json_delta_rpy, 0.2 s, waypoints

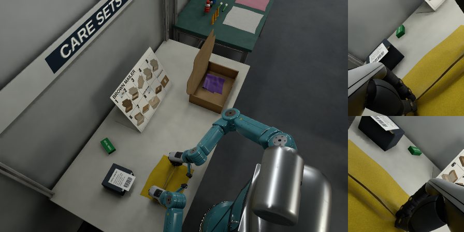R 497 -102 32, 0 0 -100, 100 -5 0, 0, tips 15 37 125, 22 49 125, 5 49 125. L 506 87 31, 0 0 -100, -100 5 0, 0, tips 16 -38 125, 21 -52 126, 4 -49 124. Base. Camera 325 299 1228, 22 -48 -85, -91 -42 0

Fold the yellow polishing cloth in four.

{"right": {"position": {"x": -38.0, "y": 3.4, "z": 66.2}, "rotation": {"roll": -0.1, "pitch": -0.1, "yaw": 0.0}, "thumb": {"thumb_x": 4.2, "thumb_y": 33.5, "thumb_z": -16.4}, "index": {"index_x": -3.9, "index_y": -21.0, "index_z": -10.8}, "middle": {"middle_x": -0.1, "middle_y": -9.4, "middle_z": -5.6}}, "left": {"position": {"x": -36.5, "y": 4.4, "z": 65.6}, "rotation": {"roll": 0.1, "pitch": 0.0, "yaw": 0.0}, "thumb": {"thumb_x": 3.7, "thumb_y": -35.4, "thumb_z": -17.9}, "index": {"index_x": -2.5, "index_y": 23.1, "index_z": -12.0}, "middle": {"middle_x": 1.1, "middle_y": 8.8, "middle_z": -5.1}}, "base": {"forward": 0.3, "left": 0.4, "turn_left": 0.0}}
